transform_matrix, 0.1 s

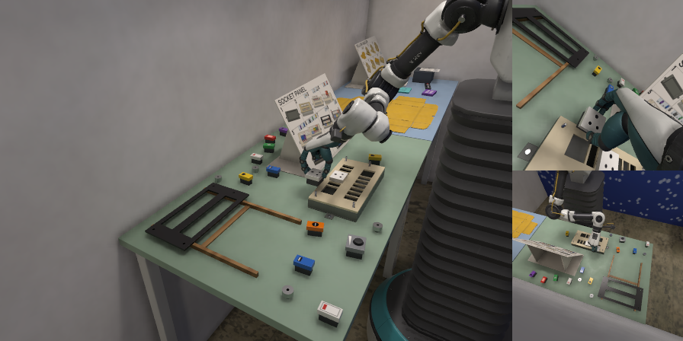R 260 -468 93, 1 0 -100, -1 -100 0, 39, tips 15 19 124, 23 73 125, 6 74 125, -10 43 56, -22 41 51. Base. Camera 1095 -118 599, -72 -49 -48, -55 84 -4
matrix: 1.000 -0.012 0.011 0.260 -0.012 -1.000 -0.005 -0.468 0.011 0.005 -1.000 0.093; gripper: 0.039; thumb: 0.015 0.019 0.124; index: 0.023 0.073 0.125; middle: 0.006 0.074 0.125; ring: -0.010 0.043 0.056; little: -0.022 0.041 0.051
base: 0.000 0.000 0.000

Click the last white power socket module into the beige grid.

matrix: 1.000 0.005 0.012 0.254 0.005 -1.000 -0.004 -0.441 0.012 0.004 -1.000 0.093; gripper: 0.025; thumb: 0.017 0.050 0.116; index: 0.022 0.058 0.121; middle: 0.005 0.059 0.120; ring: -0.010 0.043 0.055; little: -0.021 0.042 0.052
